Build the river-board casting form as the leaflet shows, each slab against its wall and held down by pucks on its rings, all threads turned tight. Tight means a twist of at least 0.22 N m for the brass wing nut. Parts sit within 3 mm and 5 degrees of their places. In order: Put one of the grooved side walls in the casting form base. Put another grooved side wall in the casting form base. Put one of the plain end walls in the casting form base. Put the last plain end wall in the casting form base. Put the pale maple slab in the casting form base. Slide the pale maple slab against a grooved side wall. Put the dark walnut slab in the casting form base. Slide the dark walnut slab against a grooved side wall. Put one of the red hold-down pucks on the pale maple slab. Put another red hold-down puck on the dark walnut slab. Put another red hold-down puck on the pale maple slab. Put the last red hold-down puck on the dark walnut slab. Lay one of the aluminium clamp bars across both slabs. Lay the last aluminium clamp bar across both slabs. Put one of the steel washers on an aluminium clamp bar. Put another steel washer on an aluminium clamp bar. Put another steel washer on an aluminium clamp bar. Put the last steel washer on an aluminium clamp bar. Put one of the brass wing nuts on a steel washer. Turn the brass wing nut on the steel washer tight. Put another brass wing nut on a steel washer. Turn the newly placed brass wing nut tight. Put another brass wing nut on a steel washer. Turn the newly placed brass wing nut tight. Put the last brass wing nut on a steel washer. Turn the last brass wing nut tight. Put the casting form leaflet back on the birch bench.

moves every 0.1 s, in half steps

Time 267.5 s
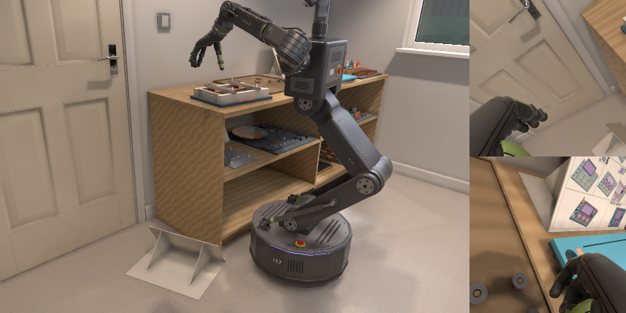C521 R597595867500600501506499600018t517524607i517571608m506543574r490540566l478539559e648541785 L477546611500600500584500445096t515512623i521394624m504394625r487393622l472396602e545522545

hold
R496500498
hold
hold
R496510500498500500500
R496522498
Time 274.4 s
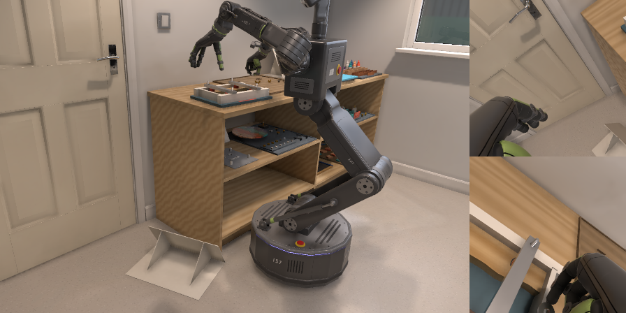C521 R525576745500600499436500577008t517530607i518562608m506545564r490542557l478541552e589527786 L477547610500600500584500445096t515512623i521394624m504394625r487393622l472396602e545522545

R448494408500486502500e405484451
R447498410500486500500e409488446
R447498410498486500500e416492441
R450498408498488502500
R452500408500488502500
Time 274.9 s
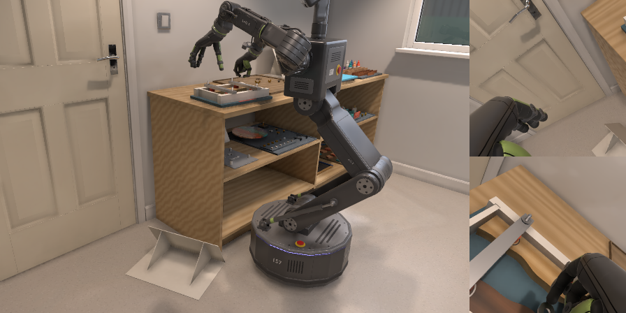C521 R510575718499600499427500568008t517530607i518562608m506545564r490542557l478541552e564524770 L477547610500600500584500445096t515512623i521394624m504394625r487393622l472396602e545522545

R451500412500488502500
R455502419500490502500
R467512438500492500500
R480520462e474508465
R492522483498498502500e488506483
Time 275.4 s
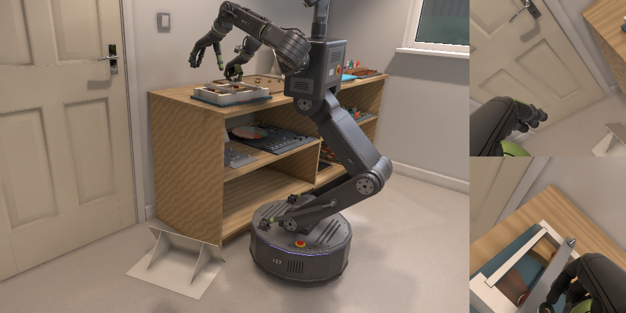C521 R499578699500600500422500562008t517530607i518562608m506545564r490542557l478541552e551526754 L477547610500600500584500445096t515512623i521394624m504394625r487393622l472396602e545522545

R498520496
hold
R500502502
hold
hold
R502498500
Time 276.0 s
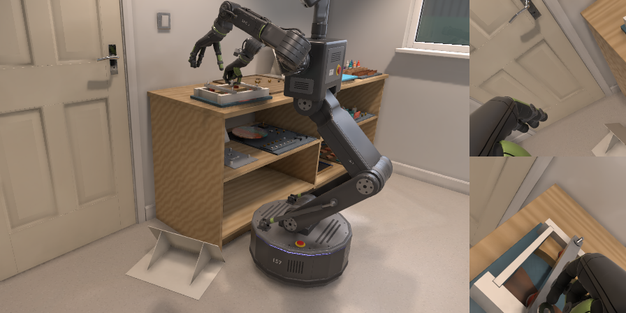C521 R499581698499600499422500562008t517530607i518562608m506545564r490542557l478541552e550527754 L477547610500600500584500445096t515512623i521394624m504394625r487393622l472396602e545522545

hold
R504498502
R506498503
hold
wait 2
R502502502502500502500
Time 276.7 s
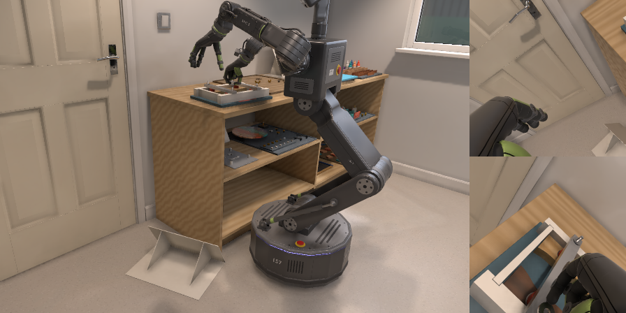C521 R499581698499600499422500562008t517530607i518562608m506545564r490542557l478541552e550527754 L477547610500600500584500445096t515512623i521394624m504394625r487393622l472396602e545522545

R502506502504500504500
R502506502
R502504502502500502500
R500502502
hold
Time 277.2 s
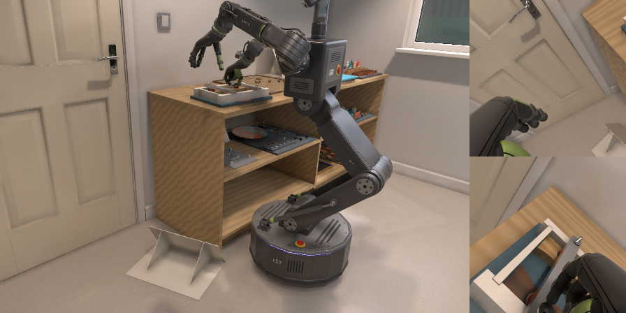C521 R499583699496600501422497562008t517530607i518562608m506545564r490542557l478541552e550528754 L477547610500600500584500445096t515512623i521394624m504394625r487393622l472396602e545522545

hold
hold
R504502502
R504504500
R502506500
R502506500
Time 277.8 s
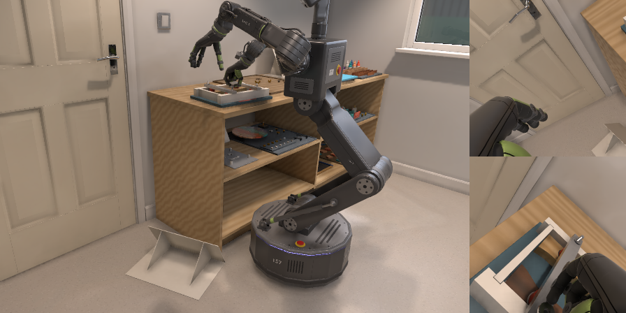C521 R499584698496600501422497562008t517530607i518562608m506545564r490542557l478541552e550528753 L477547610500600500584500445096t515512623i521394624m504394625r487393622l472396602e545522545

R502508502
R502508502
R502510502
R502512502
R500512500
